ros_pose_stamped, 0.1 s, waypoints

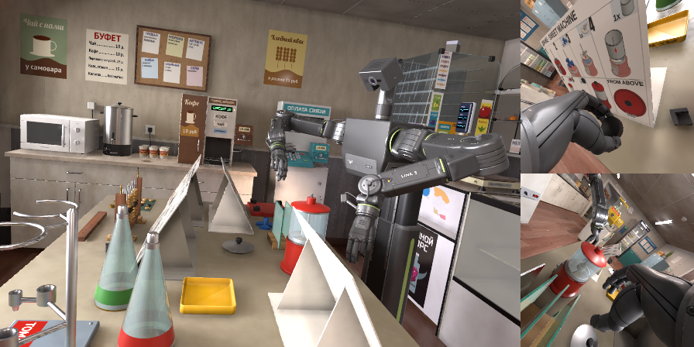R 434 -77 271, 11 24 -96, 23 94 26, 44, tips 13 10 104, 20 67 105, 5 67 105, -8 34 56, -18 33 50. L 404 374 142, -11 -10 -99, -74 -66 15, 27, tips 12 -19 105, 19 -58 105, 5 -57 105, -9 -36 47, -18 -35 42. Base. Camera 1040 1119 508, -39 -90 -17, -92 38 11
right_pose: {position: {x: 0.4336, y: -0.0768, z: 0.2715}, orientation: {x: 0.122, y: 0.984, z: 0.126, w: 0.042}}
right_gripper: {position: 0.0444}
right_thumb: {thumb_x: 0.0130, thumb_y: 0.0104, thumb_z: 0.1044}
right_index: {index_x: 0.0199, index_y: 0.0674, index_z: 0.1053}
right_middle: {middle_x: 0.0051, middle_y: 0.0675, middle_z: 0.1050}
right_ring: {ring_x: -0.0085, ring_y: 0.0336, ring_z: 0.0557}
right_little: {little_x: -0.0180, little_y: 0.0330, little_z: 0.0501}
left_pose: {position: {x: 0.4040, y: 0.3743, z: 0.1423}, orientation: {x: 0.910, y: -0.409, z: -0.028, w: 0.069}}
left_gripper: {position: 0.0267}
left_thumb: {thumb_x: 0.0121, thumb_y: -0.0186, thumb_z: 0.1045}
left_index: {index_x: 0.0194, index_y: -0.0582, index_z: 0.1054}
left_middle: {middle_x: 0.0049, middle_y: -0.0575, middle_z: 0.1048}
left_ring: {ring_x: -0.0087, ring_y: -0.0361, ring_z: 0.0470}
left_little: {little_x: -0.0183, little_y: -0.0352, little_z: 0.0423}
base: {forward: 0.0000, left: 0.0000, turn_left: 0.000}

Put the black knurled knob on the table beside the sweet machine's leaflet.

right_pose: {position: {x: 0.4336, y: -0.0770, z: 0.2713}, orientation: {x: 0.122, y: 0.983, z: 0.127, w: 0.042}}
right_gripper: {position: 0.0441}
right_thumb: {thumb_x: 0.0130, thumb_y: 0.0105, thumb_z: 0.1044}
right_middle: {middle_x: 0.0051, middle_y: 0.0672, middle_z: 0.1050}
right_ring: {ring_x: -0.0085, ring_y: 0.0335, ring_z: 0.0557}
right_little: {little_x: -0.0173, little_y: 0.0320, little_z: 0.0487}
left_pose: {position: {x: 0.3877, y: 0.4026, z: 0.0825}, orientation: {x: 0.880, y: -0.472, z: -0.028, w: 0.055}}
left_gripper: {position: 0.0122}
left_thumb: {thumb_x: 0.0141, thumb_y: -0.0372, thumb_z: 0.0997}
left_index: {index_x: 0.0181, index_y: -0.0475, index_z: 0.1024}
left_middle: {middle_x: 0.0049, middle_y: -0.0507, middle_z: 0.1020}
left_ring: {ring_x: -0.0080, ring_y: -0.0346, ring_z: 0.0478}
left_little: {little_x: -0.0177, little_y: -0.0343, little_z: 0.0430}
base: {forward: -0.0005, left: 0.0000, turn_left: 0.000}
